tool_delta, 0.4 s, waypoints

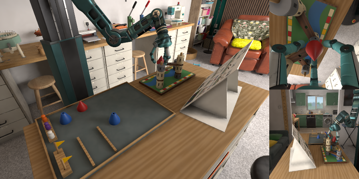R 151 342 812, 0 100 0, -43 0 90, 56, tips 0 -36 152, 31 18 152, -31 18 152. Base. Camera 470, -1 56 83, 100 2 0

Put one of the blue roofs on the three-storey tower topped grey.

R501500451500500500501t500500501i500500500m500500500
